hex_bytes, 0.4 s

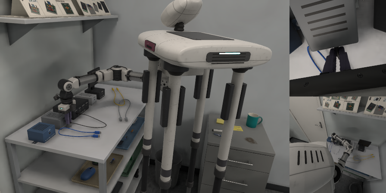R -421 644 1211, 0 100 0, 26 0 97, 9. Base. Camera 686, 2 36 93, 100 -4 0

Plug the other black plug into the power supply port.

8478057FD800800800FFF800800800
